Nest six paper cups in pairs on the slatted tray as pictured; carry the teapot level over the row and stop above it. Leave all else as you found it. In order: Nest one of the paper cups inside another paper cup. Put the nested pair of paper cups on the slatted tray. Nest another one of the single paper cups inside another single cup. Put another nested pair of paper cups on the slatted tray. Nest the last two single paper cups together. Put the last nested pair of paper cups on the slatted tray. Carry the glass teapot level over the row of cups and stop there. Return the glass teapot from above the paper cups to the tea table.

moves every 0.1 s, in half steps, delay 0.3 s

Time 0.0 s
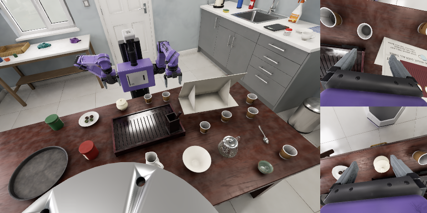C545 R397669480499600501596500526094e329637525 L512667470500600498596501526094e496629551

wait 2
L500498500
L500494500
Re497494497 L500490500e500490500
L500488500e500484500
L500484500e499480502
R500502500e491488494 L500482500e500480500
Re491488494 L500478500e500478500
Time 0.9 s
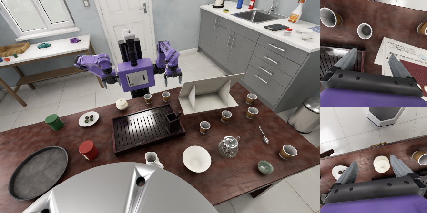C545 R397669480499600501596500526094e329637525 L512666470500600498596500526094e496629551

Re491484494 L500476500e500474500
Re489482493 L500472500e500472500
Re489480493 L500468500e500468500
Re488480491 L500466500e500466500
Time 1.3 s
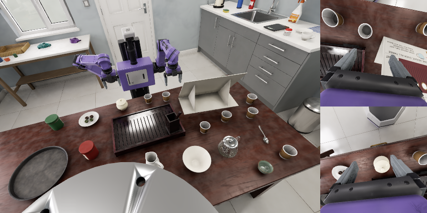C545 R397669480499600501596501526094e328635524 L512663470500600498596500526094e496626551

Re488476491 L500464500e500462500
Re488476491 L500462500e500460500
Re488474491 L499458502e500458500
Re488472489 L499456502e500456500
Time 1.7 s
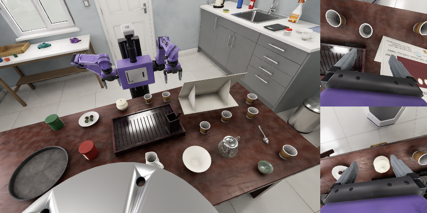C545 R397669480499600501596501526094e326632523 L512658470500600498596500526094e496621551

Re488470489 L500452500e500452500
Re487468486 L500450500e500450500
Re487468486 L500448500e500448500
Re489468487 L500448500e500448500
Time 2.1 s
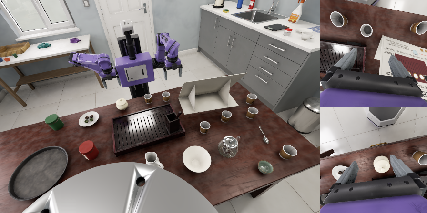C545 R397669480499600501596500526094e324628521 L512651470500600498596500526094e496614551

Re489466487 L500446500e500448500
Re491464487 L500444500e500448500
Re491466487 L500444500e500446500
Re491464487 L500442500e500446500
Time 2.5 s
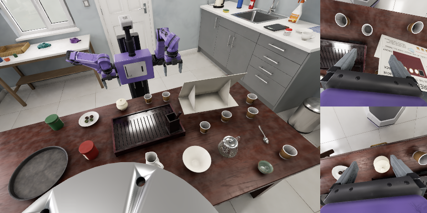C545 R397669480499600501596500526094e322622519 L512642470500600498596500526094e496605551

Re491464485 L500440500e501446498
Re493464486 L500440500e501446498
R500500500e493464486 L500440500e501446498
Re495464486 L500442500e500446500
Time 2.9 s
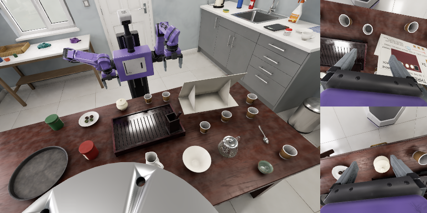C545 R397669480499600501596501526094e321616517 L512632470500600498596500526094e496596551

Re495464486 L500444500e500446500
Re495464486 L500446500e500446500
Re497464487 L500446500e500446500
Re498464485 L500446500e500446500
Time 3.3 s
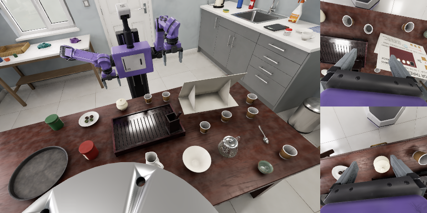C545 R397669480499600501596501526094e320610515 L512622470500600498596500526094e496587551

Re498462485 L500446500e500446500
Re500462485 L500444500e500446500
Re500462485 L500444500e500446500
Re500462484 L500446500e500446500
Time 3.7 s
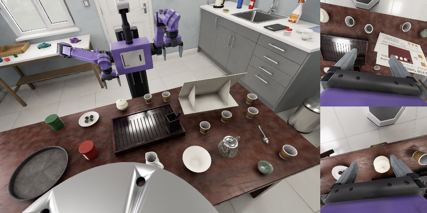C545 R397669480499600501596500526094e320604512 L512613470500600498596500526094e496578551

Re502462484 L500446500e500446500
Re502462484 L499448502e499446502
Re502464484 L499448502e499446502
Re504464485 L499448502e499446502
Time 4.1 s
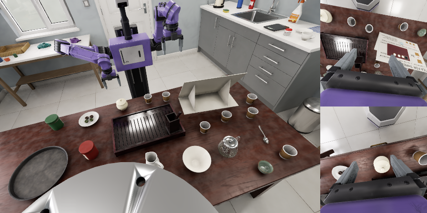C545 R397669480499600501596501526094e320597509 L512604470500600498596500526094e496569550

Re505464483 L500448500e500446500
Re506462483 L500450500e500446500
R500498500e506462483 L502452501e500446500
Re506464483 L502454501e499446502
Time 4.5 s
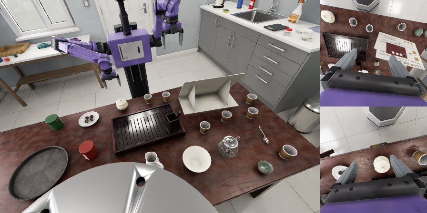C545 R397669480499600501596501526094e320591506 L512595470500600498596500526094e496560551

Re507464481 L500456500e499446502
Re506468483 L500458500e499450502
Re508470486 L500460500e500456500
Re505476487 L500464500e500464500
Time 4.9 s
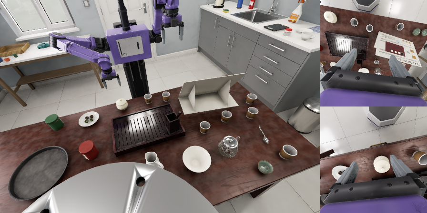C545 R397669480499600501596501526094e322585503 L512587470500600498596500526094e496551551

Re505478489 L500466500e500468500
Re504480491 L500470500e500470500
Re504482491 L500472500e500472500
Re504484493 L500474500e500476500
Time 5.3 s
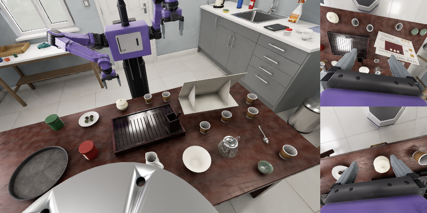C545 R397669480499600501596501526094e323579500 L512581470500600498596500526094e496543551

Re504486493 L500478500e500478500
R500498500 L500480500e500482500
L500484500e500484500
L500488500e500488500
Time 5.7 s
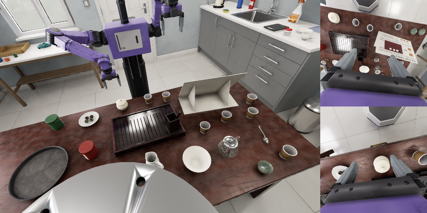C545 R397669480499600501596500526094e324576499 L512576470500600498596500526094e496539551

R499498502 L499492502
hold
hold
L502498501
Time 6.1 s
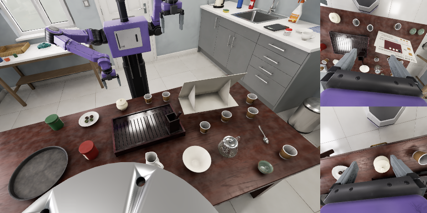C545 R397669480499600501596500526094e325575498 L512574470500600498596500526094e496536551

hold
hold
hold
hold
B502500505
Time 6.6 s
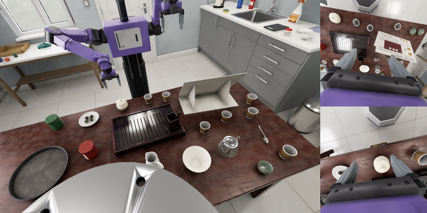C545 R397669480499600501596500526094e325574498 L512573470500600498596500526094e496535551

B506500518
R502500499 B512500535
B517501551
L509502498 B521501563
R507500498 B524502571
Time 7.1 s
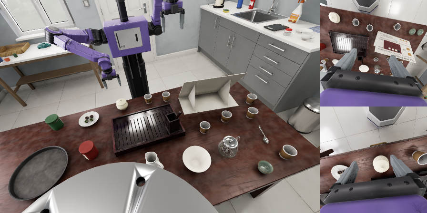C545 R398669479500600501596500528094e326574495 L514573471500600498596500528094e496535551

B525502574
B525502574
B523502568
B521501560
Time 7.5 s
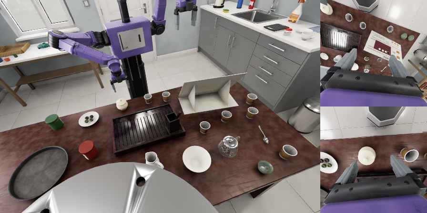C545 R419669469499600501590500543094e345574473 L534574480500600499590500543094e503535557

B517501548
B511501533
R496498501 L496498501 B505500517
R493498502 L494498500
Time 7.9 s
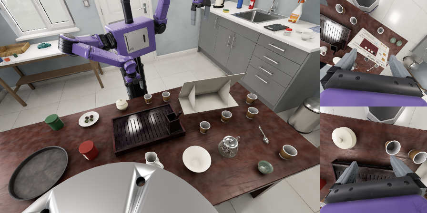C545 R445669462499600501580500560094e372574451 L556573496500600499580501560094e510535564

L492496500
hold
hold
R502500499
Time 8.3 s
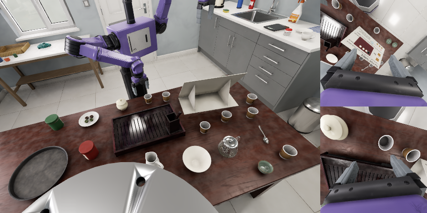C545 R453669461499600500576501565094e381574445 L562574501500600498576501565094e512535567

hold
hold
hold
hold
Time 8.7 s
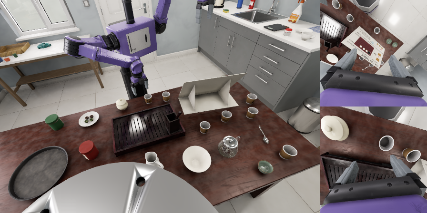C545 R453669461499600500576500565094e380574446 L562573501501600499576500565094e512535567

hold
hold
hold
R507504512500498500500
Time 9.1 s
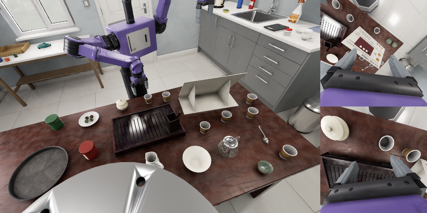C545 R453669461499600500576500565094e380574446 L561573501501600499576500565094e512535567

R516512527500496500500
R532530550500492500500
R545548565500488500500e596506488
R541570564500486500500e602520487
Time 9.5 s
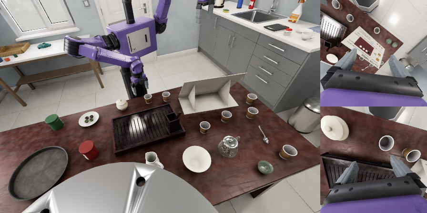C545 R453669461499600500576500565094e381574446 L561573501501600499576500565094e512535567

R530580553500484500492e587538485
R515574531501488498500e562540491
R507558514501490498500e534534490
R501534504
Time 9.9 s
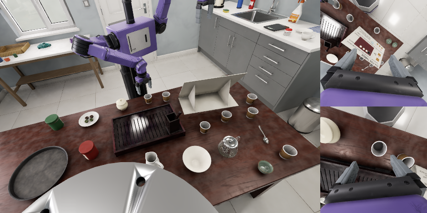C545 R459676470499600500572501569094e395574444 L562573501501600499576500565094e512535567

hold
hold
hold
hold
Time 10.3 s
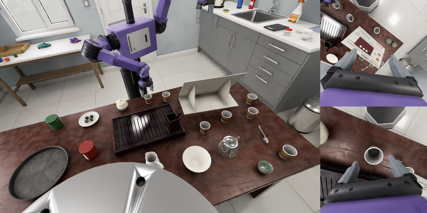C545 R461686474499600500568501574086e403580442 L561573501501600499576500565094e512535567

hold
R498518499
R499536502
R499550502
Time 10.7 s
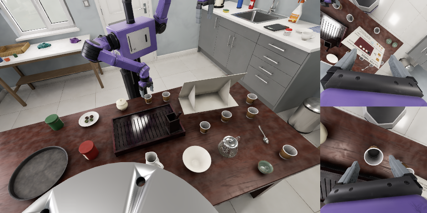C545 R461687474499600500567501574086e403580442 L562573501501600499576500565094e512535567

R499550502
R498536499
hold
R500504500
